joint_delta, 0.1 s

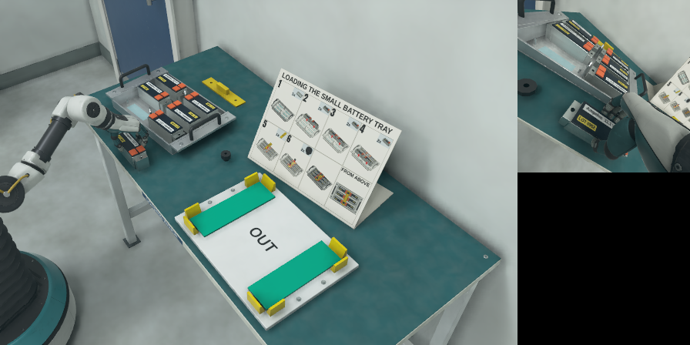R joints 12 36 105 21 -77 27, 492 -430 50, 0 0 -100, 95 -32 0, 43, tips 15 18 124, 21 75 125, 4 75 125, -13 75 122, -27 75 109. Torso joints 335. Base. Camera -297 -1451 1104, 59 40 -70, 55 -83 -1

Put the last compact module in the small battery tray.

R504503507502491504485t503532491i499483496m501490498r500495499l500496500 B500500500
